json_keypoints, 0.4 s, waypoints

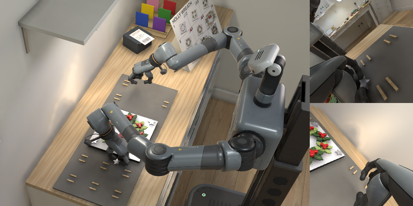R 574 -213 99, 0 0 -100, 98 20 0, 16, tips 17 24 108, 26 68 109, 6 44 74, -13 40 66. L 550 181 11, 0 0 -100, 99 -15 0, 10, tips 17 -28 107, 26 -64 109, 6 -44 75, -13 -40 66. Base. Camera 241 1154 1486, 12 -67 -73, -96 -26 7
{"right": {"points": [574.0, -212.1, 219.0, 556.4, -216.1, 99.0, 591.8, -209.0, 99.0], "thumb": [17.4, 23.6, 107.8], "index": [25.9, 68.3, 108.9], "middle": [5.6, 44.2, 74.4], "ring": [-13.1, 40.1, 66.5]}, "left": {"points": [549.8, 181.1, 131.2, 564.6, 178.8, 11.2, 534.9, 183.4, 11.2], "thumb": [17.3, -27.6, 107.4], "index": [25.6, -64.5, 108.9], "middle": [5.6, -43.8, 75.0], "ring": [-13.1, -40.4, 66.2]}, "base": [0.0, 0.0, 0.000]}

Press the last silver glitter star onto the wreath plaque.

{"right": {"points": [574.1, -212.3, 219.0, 556.3, -216.3, 99.0, 592.1, -209.1, 99.0], "thumb": [17.4, 23.1, 107.3], "index": [26.2, 68.4, 108.9], "middle": [5.6, 44.2, 74.1], "ring": [-13.2, 40.4, 66.2]}, "left": {"points": [549.8, 181.1, 131.3, 561.9, 179.2, 11.3, 537.7, 182.9, 11.3], "thumb": [17.4, -30.7, 107.4], "index": [25.3, -56.9, 108.9], "middle": [5.6, -43.7, 74.2], "ring": [-13.2, -40.6, 66.2]}}
